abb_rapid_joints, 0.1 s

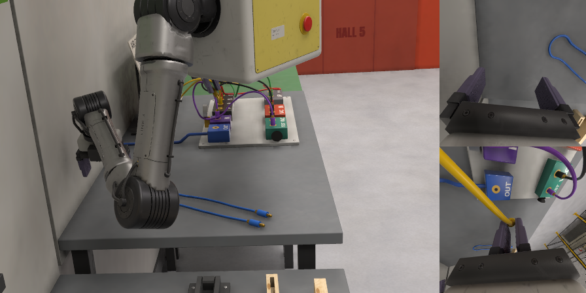R joints 93 53 -123 113 96 -76 92, 381 -296 187, -37 -8 -92, -54 -80 28, 13. L joints -11 24 -10 134 31 -104 -31, 308 223 118, 13 -20 -97, -86 -51 -1, 94. Torso joints 475. Base. Camera -772 1081 665, 60 -72 -35, -78 -62 -6
T_ROB_R: MoveAbsJ [93.2,52.9,-123.5,112.9,96.5,-76.4,92.0], vmax, fine, tool0;
T_ROB_R: g_MoveTo 13.0;
T_ROB_L: MoveAbsJ [-10.9,23.5,-9.8,133.8,30.7,-104.0,-31.5], vmax, fine, tool0;
T_ROB_L: g_MoveTo 94.0;
Set_torso [475.1];
Set_base [0.0,0.0,0.0];

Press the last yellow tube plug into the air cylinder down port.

T_ROB_R: MoveAbsJ [98.8,62.0,-123.4,116.6,90.0,-79.0,84.3], vmax, fine, tool0;
T_ROB_R: g_MoveTo 0.0;
T_ROB_L: MoveAbsJ [-10.9,23.5,-9.9,133.8,30.6,-104.0,-31.5], vmax, fine, tool0;
Set_base [0.1,0.0,0.0];
